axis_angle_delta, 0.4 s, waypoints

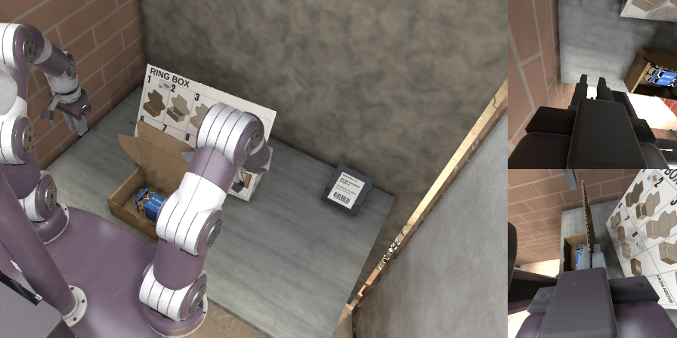R 403 14 1124, 0 84 -54, 100 0 0, 7. L 352 357 1064, -1 0 -100, 0 -100 0, 21. Base. Camera -202 -430 2056, 56 24 -79, 49 -87 9

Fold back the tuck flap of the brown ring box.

right position: 0.0 0.0 0.0; rotation: -0.51 0.69 -0.51 0.4; gripper: 0.4
left position: 0.0 0.0 0.0
